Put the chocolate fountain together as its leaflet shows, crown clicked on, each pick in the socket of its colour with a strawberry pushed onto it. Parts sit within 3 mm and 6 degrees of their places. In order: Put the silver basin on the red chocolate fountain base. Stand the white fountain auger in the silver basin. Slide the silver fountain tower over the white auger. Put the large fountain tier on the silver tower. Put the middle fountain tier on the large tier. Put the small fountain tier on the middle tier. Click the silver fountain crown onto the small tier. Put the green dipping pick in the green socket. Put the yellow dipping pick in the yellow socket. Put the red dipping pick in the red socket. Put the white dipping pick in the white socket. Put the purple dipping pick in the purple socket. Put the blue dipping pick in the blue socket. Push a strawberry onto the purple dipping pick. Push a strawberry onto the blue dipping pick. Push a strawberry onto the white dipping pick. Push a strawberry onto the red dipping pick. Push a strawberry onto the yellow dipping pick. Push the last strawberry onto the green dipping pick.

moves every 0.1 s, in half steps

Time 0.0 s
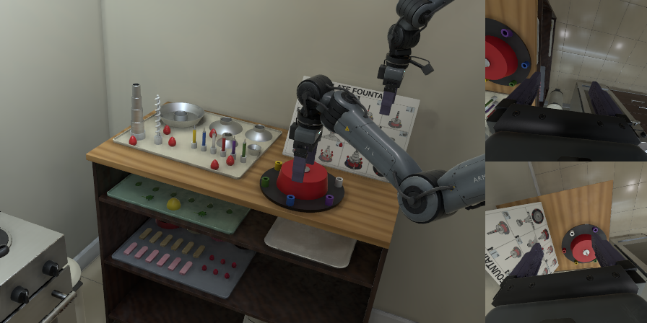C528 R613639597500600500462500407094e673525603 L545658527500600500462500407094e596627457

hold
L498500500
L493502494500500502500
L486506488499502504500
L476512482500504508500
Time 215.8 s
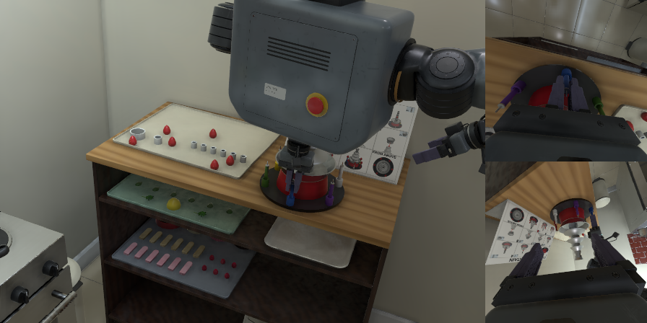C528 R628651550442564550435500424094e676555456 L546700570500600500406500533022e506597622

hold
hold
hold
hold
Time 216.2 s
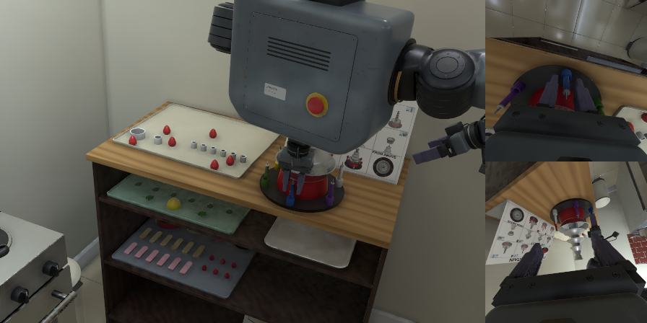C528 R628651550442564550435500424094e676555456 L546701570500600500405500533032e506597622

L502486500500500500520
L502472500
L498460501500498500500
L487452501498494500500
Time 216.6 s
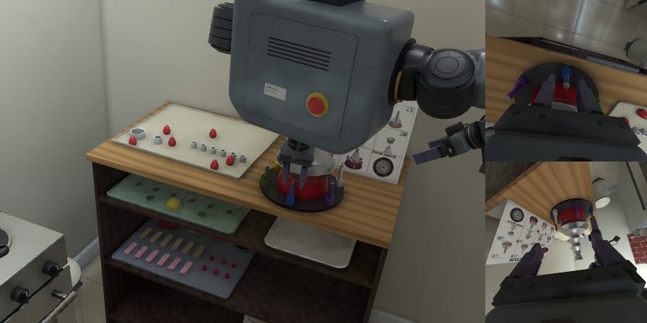C528 R628651550442564550435500424094e676555456 L546694570500600500405500532049e506594623

L469458501498484500500
L451472500500472500500
L446486501500468500500
L451494507500466500500
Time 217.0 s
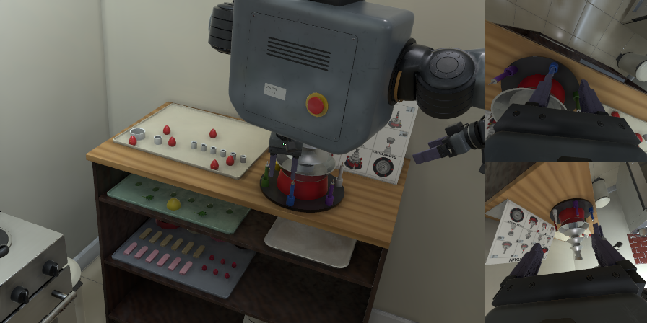C528 R628651550442564550435500424094e676555456 L537688571501600500401501515052e496590625

L454498513500466502500
L456498520500466500500e437486497
L461498524500466500500e435484495
L465496526500468500500
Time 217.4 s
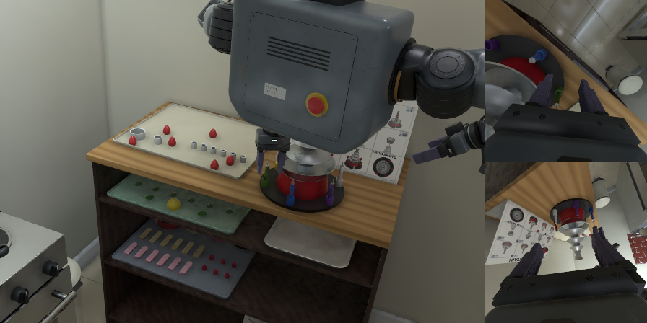C528 R628651550442564550435500424094e676555456 L528688575501600500401501488052e481588624

L465496526500468500500
L463496524500466500500
L463496526500466500500
L462496530500466500500
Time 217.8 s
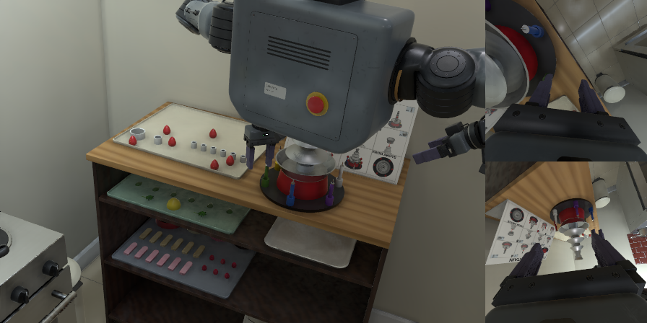C528 R628651550442564550435500424094e676555457 L520687581501600500407501463052e466585621

L458498539500466502500
L453502548500466502500
L449502556500468500500
L445498559500468500500
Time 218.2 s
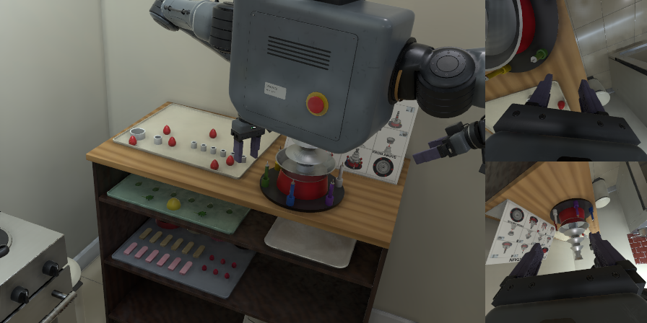C528 R628651550442564550435500424094e676555457 L510687591500600499419500441052e448582613

L444498561500466500500
L447502559500466500500
L445502557500466500500
L445500557502466500500
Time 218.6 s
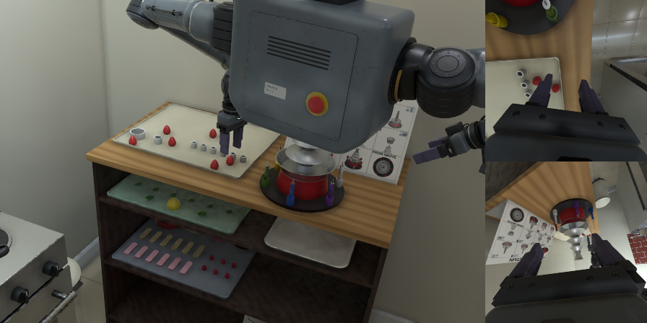C528 R628651550442564550435500424094e676555457 L496687605500600499440500420052e434579602

L446498561502466500500
L448498561500468500500
L448502563500470500500
L445506565500472500500
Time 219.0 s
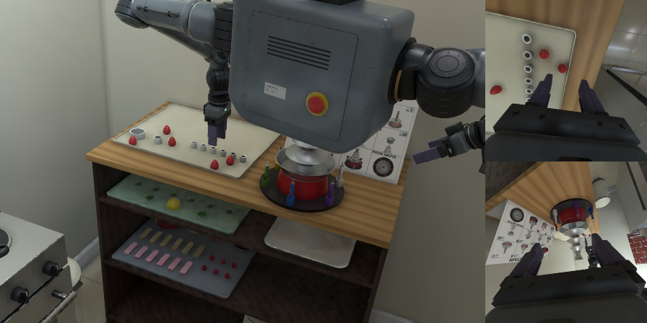C528 R628651550442564550435500424094e676555457 L484687619501600499461500408052e428577595

L440510562500478500500
L436510559500482500500
L434510558500482502500
L434508560502482500500
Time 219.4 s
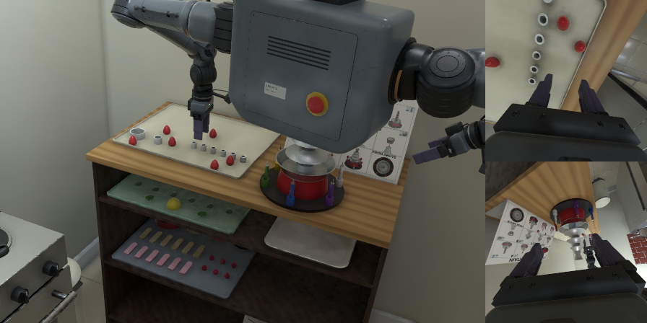C528 R628651550442564550435500424094e676555457 L470689633500600499475499403052e426577592

L436510561502484500500
L434512558500484500500
L436510561500484500500
L436510559500484500500
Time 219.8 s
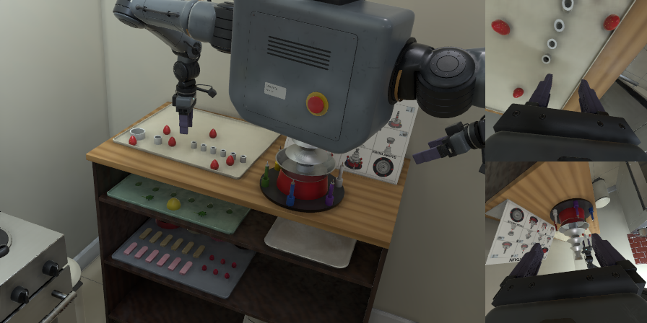C528 R628651550442564550435500424094e676555457 L456691646501600499487499401052e427577594

L439518557500484502500
L441526556501486502500
L457538541502492500500
L472544524e528510529
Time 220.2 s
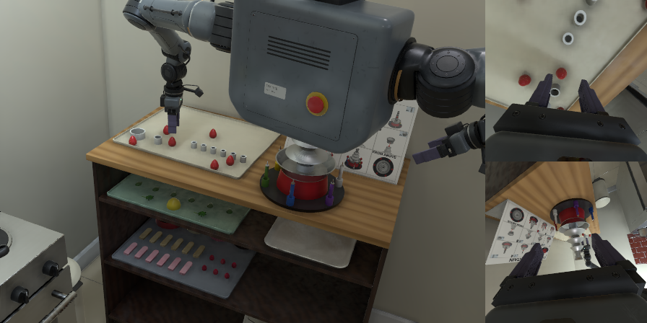C528 R628651550442564550435500424094e676555457 L445697656500600499496499400052e432580600

L487540513500498500500
L495528513
L495518503
hold
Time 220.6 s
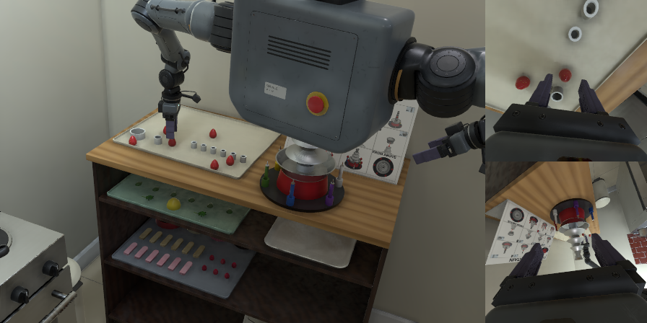C528 R628651550442564550435500424094e676555457 L443703658501600499496499400052e437582604

L500500500
hold
hold
L500504502
L499508504
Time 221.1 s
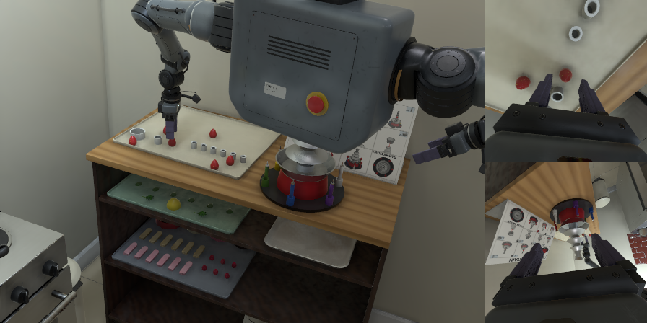C528 R628651550442564550435500424094e676555457 L443704658501600499496499400052e437582604

L500514502
L498520501
L498526500
L502528500
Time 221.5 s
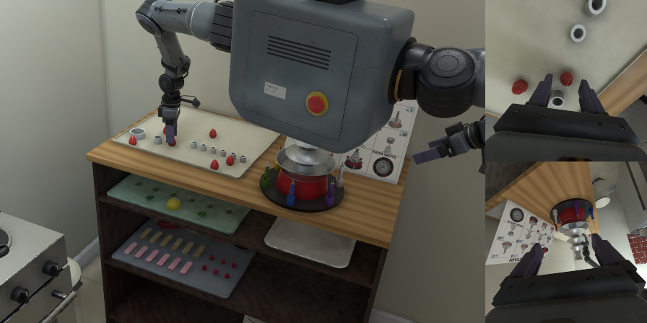C528 R628651550442564550435500424094e676555457 L443708659501600499496499400052e440584606

L502526500
L500522500
L500516500
L500512498
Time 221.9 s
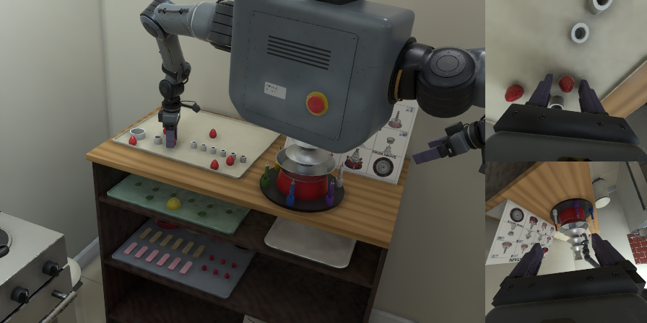C528 R628651550442564550435500424094e676555457 L443713658500600499496499400052e442587608

hold
hold
hold
L498504500500500500494
L498506500
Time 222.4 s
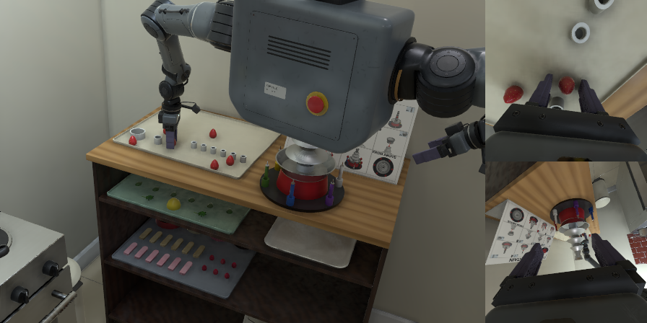C528 R628651550442564550435500424094e676555457 L443714658501600499496499400052e443587608

hold
hold
hold
L500500500500500500494
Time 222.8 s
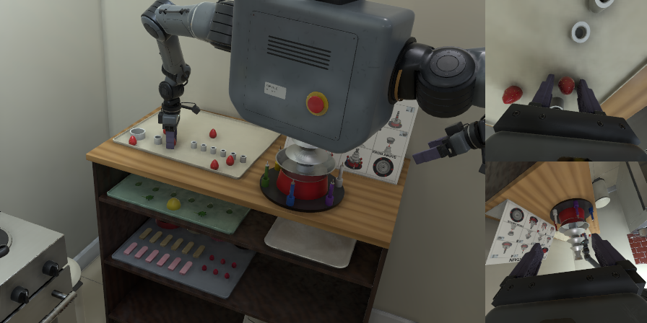C528 R628651550442564550435500424094e676555457 L443714658501600499496499400040e443588608

hold
L500500500500500500494
hold
L500500500500500500494
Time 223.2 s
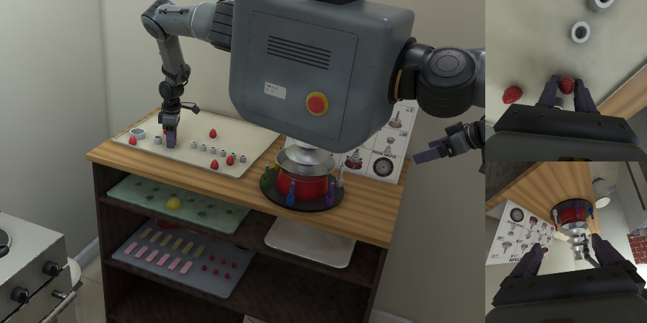C528 R628651550442564550435500424094e676555457 L443714658501600499496499400029e443588608

hold
L500500500500500500494
hold
L500500500500500500494
L500498500
L500488500
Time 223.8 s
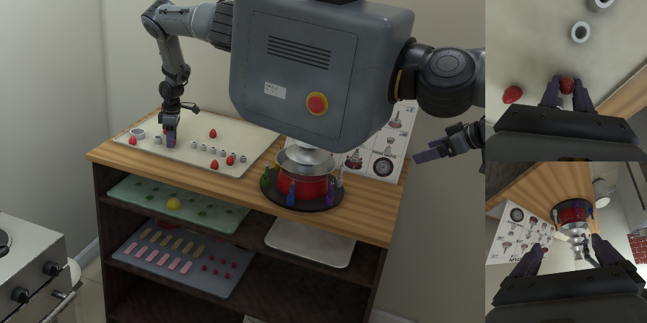C528 R628651550442564550435500424094e676555457 L443714658501600499496499400029e443588608

L501476502502500500500
L502462500
L505450497
L519444482500504500500
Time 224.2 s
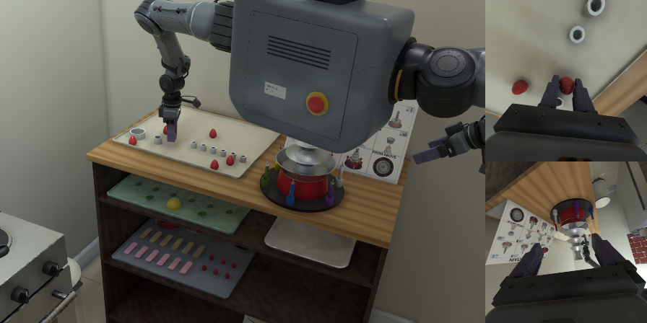C528 R628651550442564550435500424094e676555457 L444708658500600500496500400029e438583605

L533444465500506500500
L542446453500506500500
L546450447498506500500
L551464444498508500500
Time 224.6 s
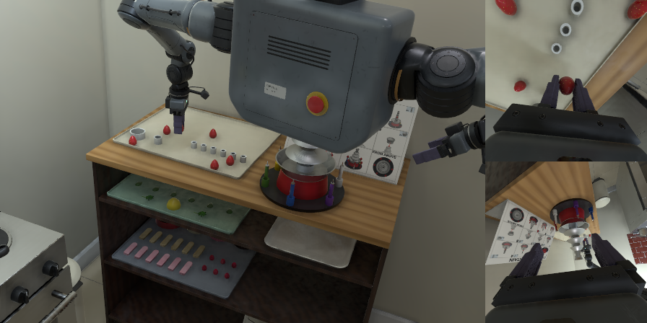C528 R628651550442564550435500424094e676555457 L452694649500600501492501400029e428578596

L555478441500512500500
L558486440500514500500
L560490440498514500500
L563490437498514500500
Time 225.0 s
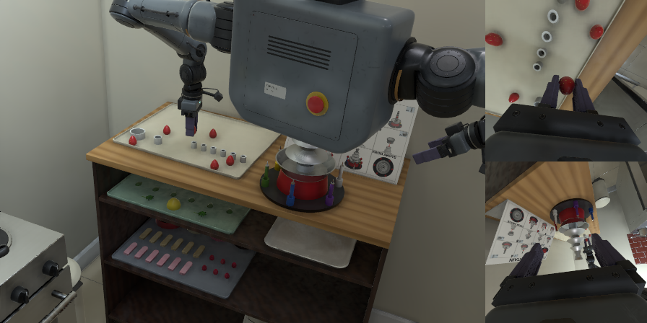C528 R628651550442564550435500424094e676555457 L465690636500600501482501402029e425577591

L565490435500514500500e497506495
L563492435500516500500
L559492434498516500500
L559494436498514500500
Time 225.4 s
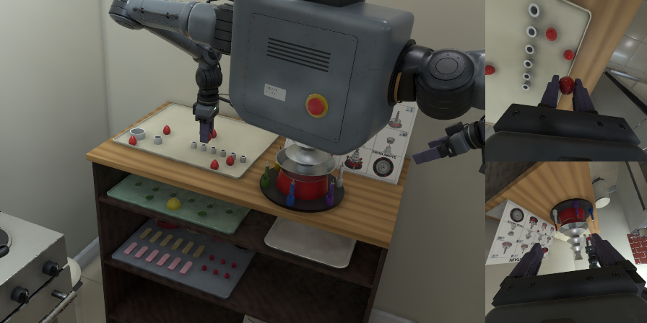C528 R628651550442564550435500424094e676556456 L478688621500600501470501404029e425577591

L560496440500514500500
L560492438500514500500
L561488436498516500500
L561492436498516500500e537504542
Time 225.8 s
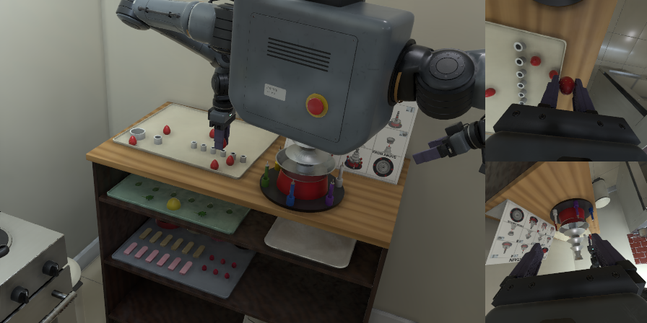C528 R628651550442564550435500424094e676556456 L491686607500600501460500408029e429579597

L562496439500518500500e549504551
L562500441500518500500e556508557
L558504440498518500500
L558504440500520500500
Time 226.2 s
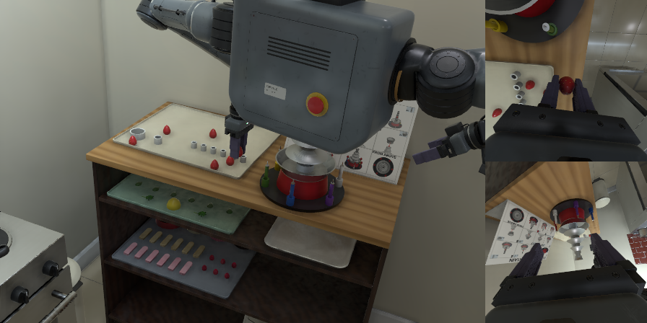C528 R628651550442564550435500424094e676555457 L505686594500600500448500415029e442581608

L558504438500520500500
L561502436500518500500
L561500436498518500500
L564500439498518500500e628524541
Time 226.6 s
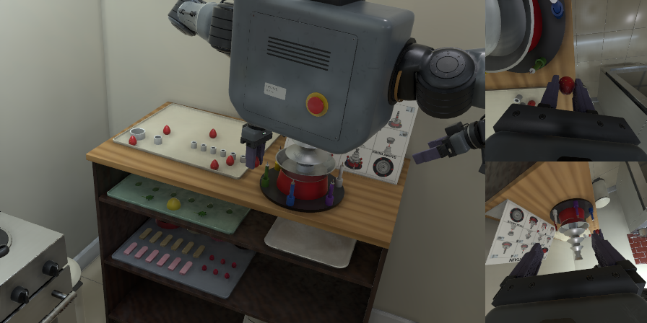C528 R628651550442564550435500424094e676555457 L518687580500600500436500423029e464587620

L567500444500516500500
L571500451500514500500
L575502454500512500500
L579498455500512500500e635512496
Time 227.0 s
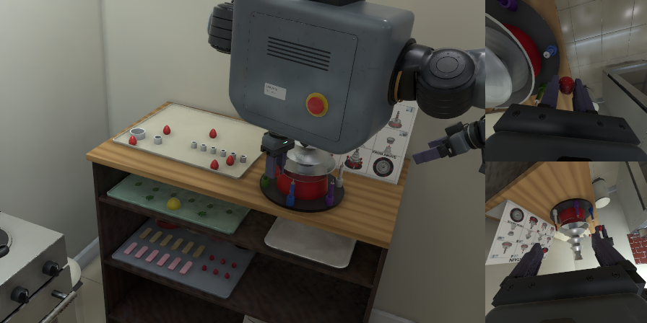C528 R628651550442564550435500424094e676555457 L534687569500600500428500431029e494592625

L582496460500512500500e639488488
L585498473500510500500e615480483
L583500487500508500500e583490481
L584502502500508500500e560494484
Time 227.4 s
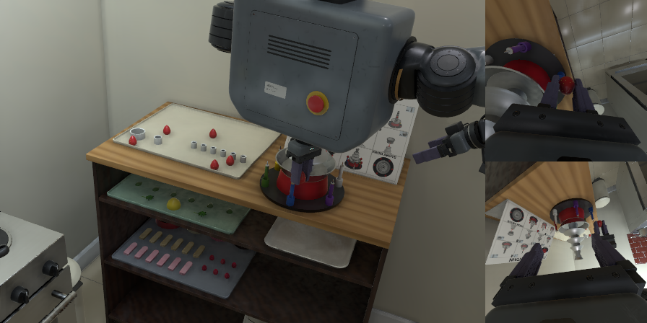C528 R628650550442564550435500424094e676555457 L552687563500600501423500437029e519590621

L584502512500506500500
L582496526498504500500
L574496534498504500500
L558500541
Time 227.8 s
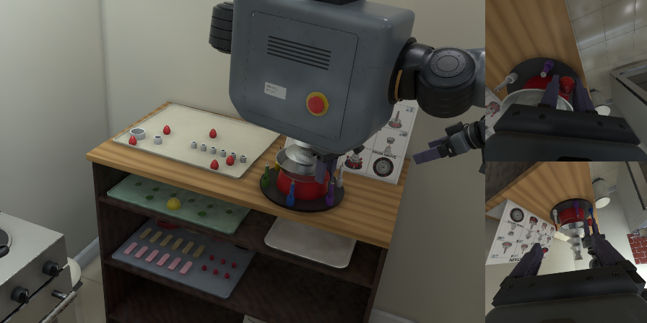C528 R628651550442564550435500424094e676555457 L570687567499600500420499440029e527588619

L541504543
L528504536
L518502527
L509502514502500499500
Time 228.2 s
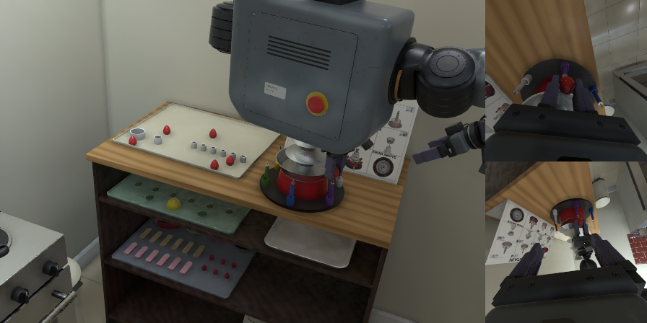C528 R628651550442564550435500424094e676555457 L577687575500600500420500440029e527587619

hold
hold
hold
L499502498
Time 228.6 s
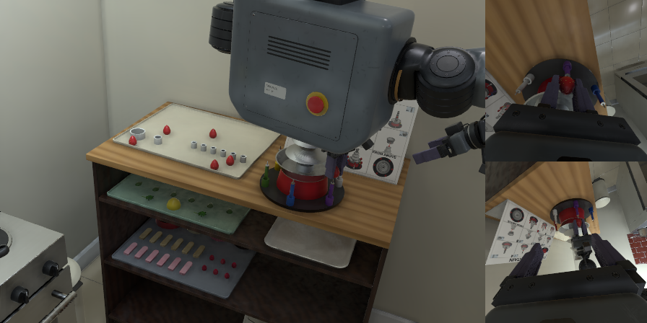C528 R628651550442564550435500424094e676555457 L577688576500600501420501440029e527587619

L499502496
L501504496
L503504497
L502504499
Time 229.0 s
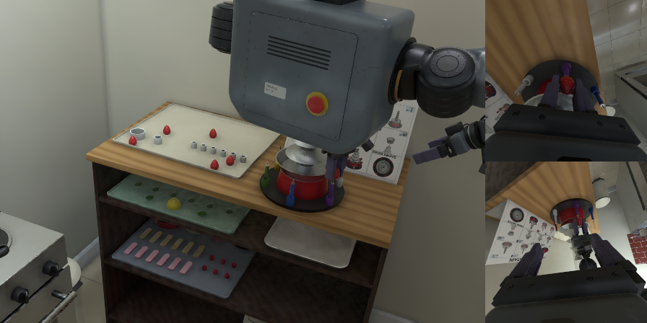C528 R628651550442564550435500424094e676555457 L577688575500600501420500440029e528588618

hold
L498502500
hold
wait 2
L500502500
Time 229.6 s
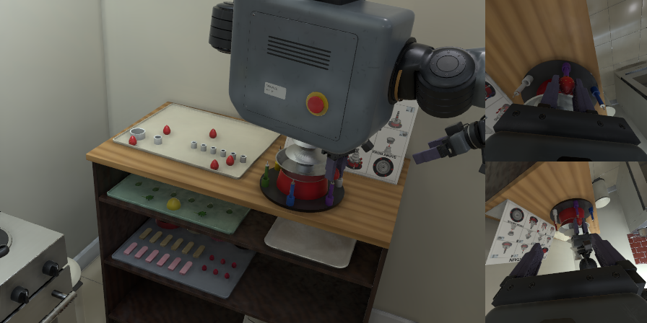C528 R628651550442564550435500424094e676555457 L577689575500600501420501440029e528588618

L500506500
L500508500
L500508500
L500506500
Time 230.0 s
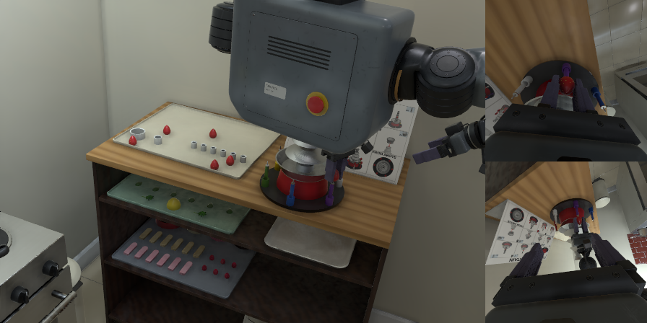C528 R628651550442564550435500424094e676555457 L577690575500600501420500440029e528589618

L500504498
hold
L500502500
hold
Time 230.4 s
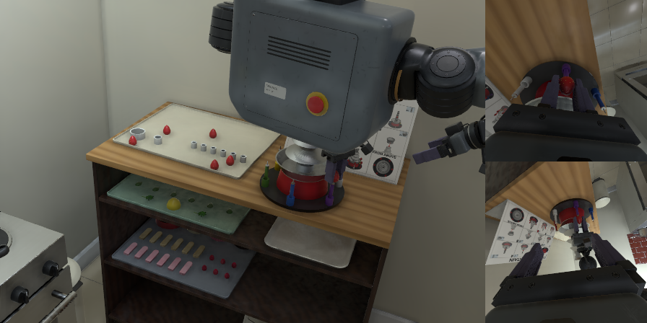C528 R628651550442564550435500424094e676555457 L577691574500600501420500440029e528589618

hold
L500504500
L500508502
L500510500
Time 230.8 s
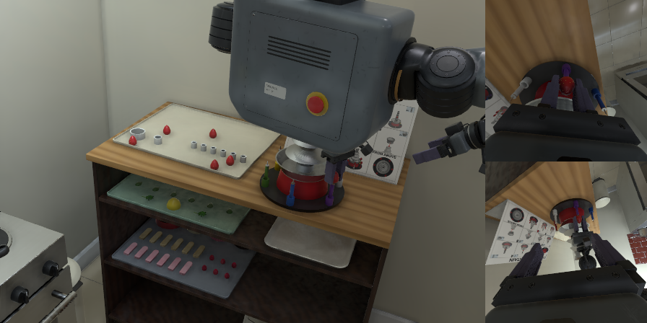C528 R628651550442564550435500424094e676555457 L577692575500600501420500440029e528590618

L500508500
L500506500
L501506502
hold
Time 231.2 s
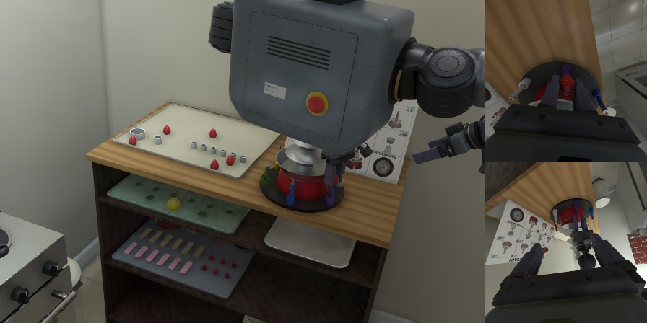C528 R628651550442564550435500424094e676555457 L577693575500600501420500440029e528591617

hold
hold
L500504500
L500506500
L500508500
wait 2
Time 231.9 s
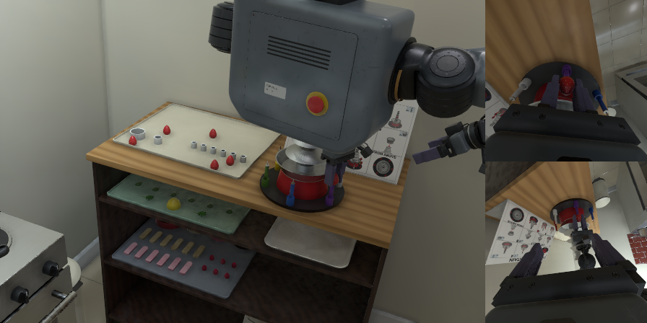C528 R628651550442564550435500424094e676555457 L577694575500600501420500440029e528591617

L500502498
L500498498
L502494500
L501490502
